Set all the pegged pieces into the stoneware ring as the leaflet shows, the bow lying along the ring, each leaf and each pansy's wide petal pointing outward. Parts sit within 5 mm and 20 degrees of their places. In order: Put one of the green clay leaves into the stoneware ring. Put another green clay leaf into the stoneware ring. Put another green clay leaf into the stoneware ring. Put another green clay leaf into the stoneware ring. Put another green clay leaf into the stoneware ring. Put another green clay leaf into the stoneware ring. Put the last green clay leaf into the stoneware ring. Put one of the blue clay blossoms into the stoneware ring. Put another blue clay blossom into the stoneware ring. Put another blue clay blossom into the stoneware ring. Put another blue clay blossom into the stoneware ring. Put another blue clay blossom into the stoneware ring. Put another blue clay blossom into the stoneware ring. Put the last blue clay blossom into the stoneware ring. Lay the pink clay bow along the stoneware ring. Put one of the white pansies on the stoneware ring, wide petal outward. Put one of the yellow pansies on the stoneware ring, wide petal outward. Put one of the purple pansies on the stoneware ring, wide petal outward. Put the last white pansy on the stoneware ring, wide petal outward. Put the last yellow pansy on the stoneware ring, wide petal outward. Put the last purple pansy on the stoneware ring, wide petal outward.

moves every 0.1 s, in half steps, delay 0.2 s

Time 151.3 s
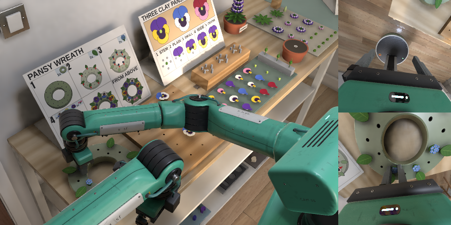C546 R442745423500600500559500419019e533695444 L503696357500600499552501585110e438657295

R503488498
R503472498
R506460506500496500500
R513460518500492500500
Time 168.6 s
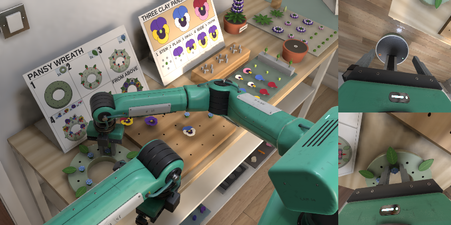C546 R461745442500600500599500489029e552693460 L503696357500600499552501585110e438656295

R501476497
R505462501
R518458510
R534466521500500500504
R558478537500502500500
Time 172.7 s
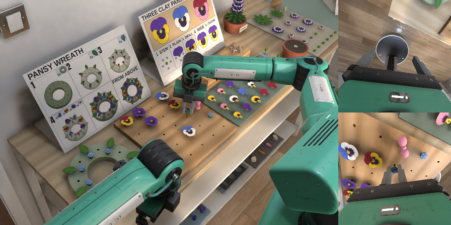C546 R529739488500600500598500480018e621679475 L504696357500600499552501585110e438657294

R441482442500508500500
R426490428500510500500
R418494419500512500500
R415498414500514500500
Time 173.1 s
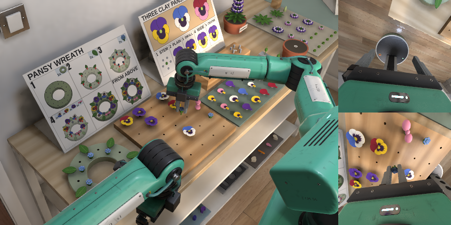C546 R521732480500600500597500476018e614680476 L504696357500600499552501585110e438657294

R415498414501514502500
R415498414501512502500
R416496415500512500500
R415498414500512500500
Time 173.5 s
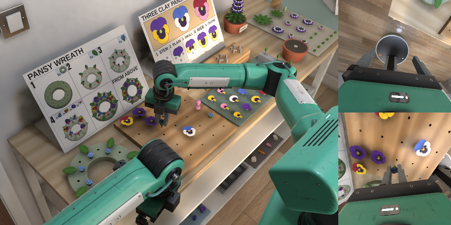C546 R503732463500600500594500467018e595686475 L504696357500600499552501585110e438657294

R417498417501512502500
R426500425501510502500
R437506435498510501500
R456516454498508501500
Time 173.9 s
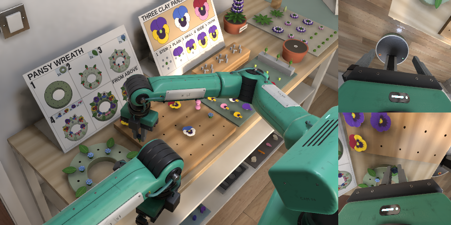C546 R485732446500600500591500459018e574690470 L503696357500600499552501585110e438656295

R471526471
R486526485
R495522491
R501512497
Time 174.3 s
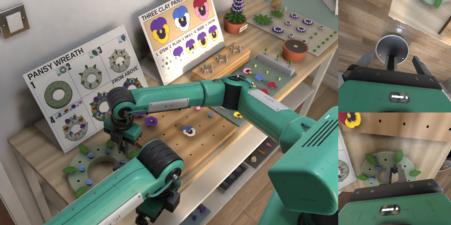C546 R475736436500600500589500454018e562693465 L503696357500600499552501585110e438656295

hold
hold
hold
R500500496
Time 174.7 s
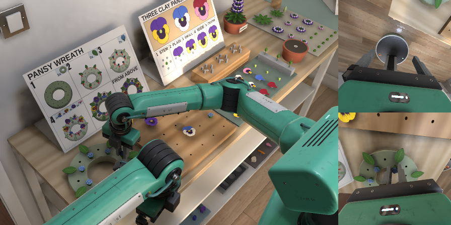C546 R474739435500600500589500454018e562694464 L504696357500600499552501585110e438656295

R498502492
R497504490
R499506494
R501510497
R502510499
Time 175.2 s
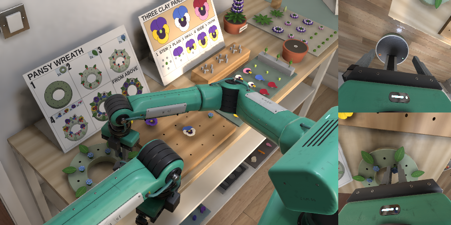C546 R473740434500600500589500454018e561694464 L503696357500600499552501585110e438656295

R502510499
R501510497
R501510497
R501508497
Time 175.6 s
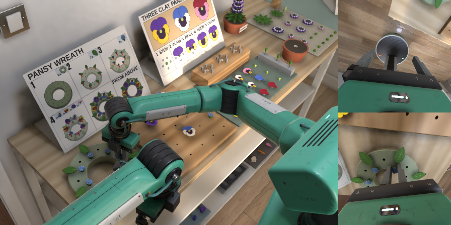C546 R474743434500600500589500454018e561695464 L504696357500600499552501585110e438656295

R502508499
R502508499
hold
hold
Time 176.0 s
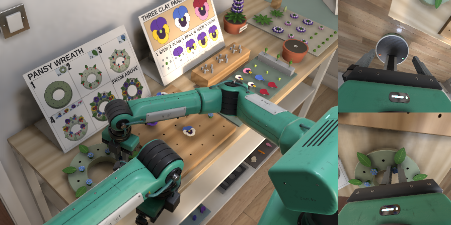C546 R474745434500600500589500454018e561696463 L504696357500600499552501585110e438656295

hold
R502502499502502499514
R502502499502502499511
R501500497500500500500
hold
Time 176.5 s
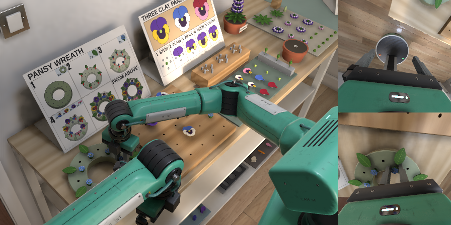C546 R474745434500600500588500453032e561697463 L504696357500600499552501585110e438657295

R502490499
R502474499
R507460503500498500500
R518460510500494500500
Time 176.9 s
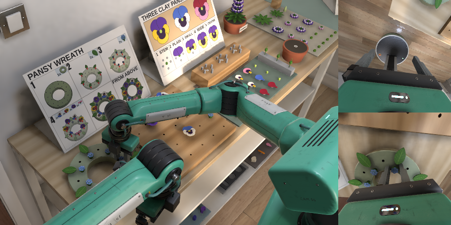C546 R474744434500600500589500453029e561697463 L503696357500600499552501585110e438656295

R538468524500490500504
R560480541500484500500
R580490554500478500500
R595496564500472500500
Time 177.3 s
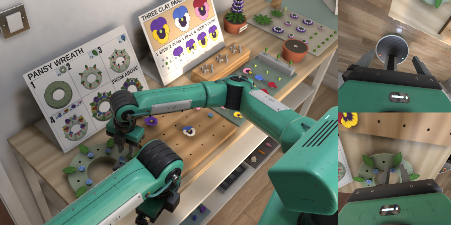C546 R479737438500600500591500458033e565693466 L503696357500600499552501585110e438656295

R604498570500468500500
R606498571500468500500
R606500571500470500500
R606498571502470499500
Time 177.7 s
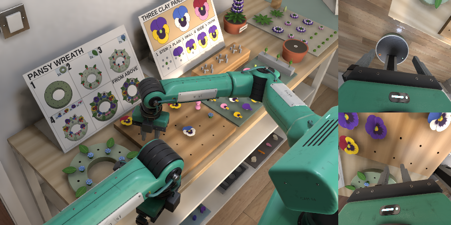C546 R499737452499600500598501478033e586689473 L504696357500600499552501585110e438657295

R605498569501468497500
R605498572499468498500
R606500571500470500500
R606500571500470500500
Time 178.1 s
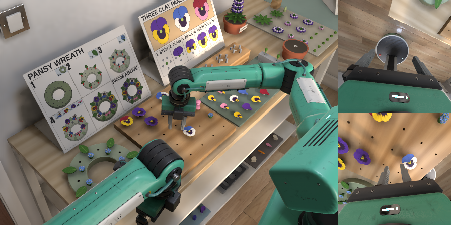C546 R521737467500600500600500501033e611683476 L504696357500600499552501585110e438657294

R600502568502470499500
R586504557502474499500
R569506544500480500500
R548506532500486500500
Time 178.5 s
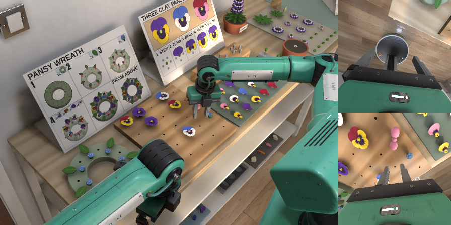C546 R543737482500600500597500523033e633673473 L504696357500600499552501585110e438657294

R529504517502492499500
R512500504502496499500
hold
hold
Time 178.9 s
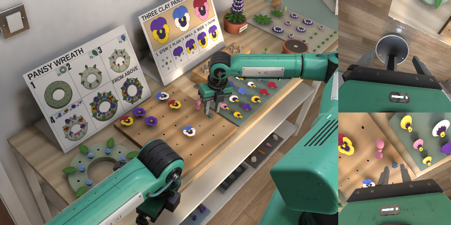C546 R552739488500600500595500532033e641669470 L504696357500600499552501585110e438657294

R499508498
R497518499
R498524497
R500524496
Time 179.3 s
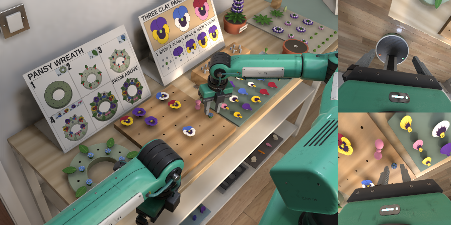C546 R552740489500600500595500532033e641669470 L504696357500600499552501585110e438657294

R501520497
R502512499500500500468
R499504498
hold
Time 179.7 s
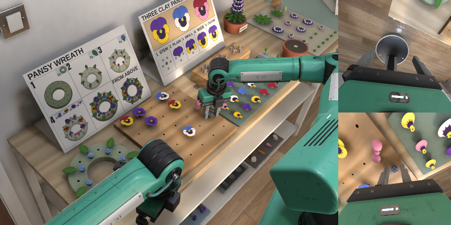C546 R551745488500600500595500532029e640670470 L504696357500600499552501585110e438657294

hold
R501500497
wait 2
R501488497
R501476497
R501460497
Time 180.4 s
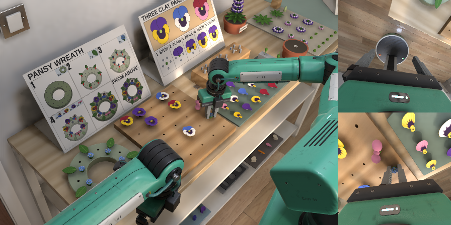C546 R551745488500600500595500532017e640670470 L504696357500600499552501585110e438657294

R500450496
R490450487
R477458477500496500500
R457470460500492500500
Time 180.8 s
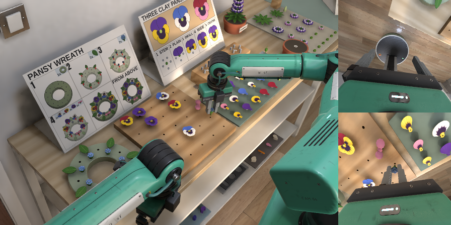C546 R551737488500600500595500532017e641669470 L504696357500600499552501585110e438657294

R440482443500492500500
R422490430500490500500e429530522
R413494422500488500500
R411498419500486500500
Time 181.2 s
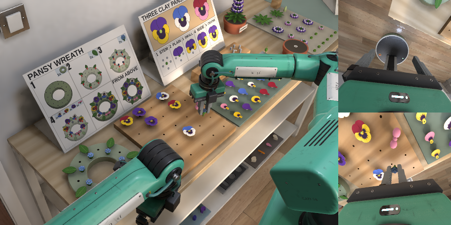C546 R541732479500600500593500537017e635672472 L504696357500600499552501585110e438657294

R411500416500486500500
R411498416500486500500
R410496417500486500500
R410496417500486500500
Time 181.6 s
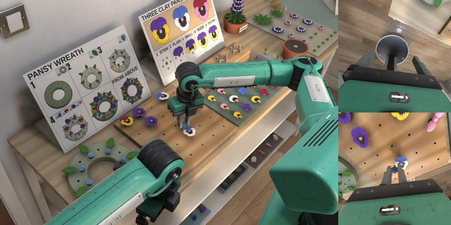C546 R522732462500600500589500546017e616679476 L504696357500600499552501585110e438657294

R411498419501488502500
R410498417501488502500
R412498418500488500500
R410496417500486500500
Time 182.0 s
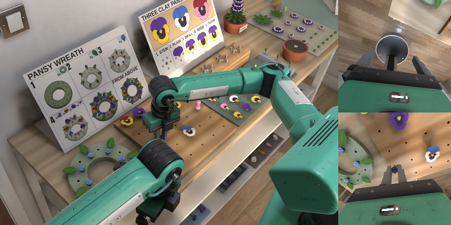C546 R503732446500600500584500554017e593686475 L504696357500600499552501585110e438657294

R412498420501486502500
R423502427499488503500
R435506439499490503500
R455516457
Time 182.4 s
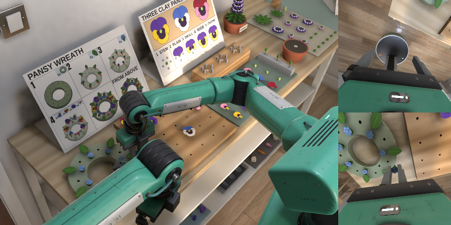C546 R484732429500600500578500562017e569690469 L503696357500600499552501585110e438657295

R471526471500496500500
R486528485
R493524492
R499512498
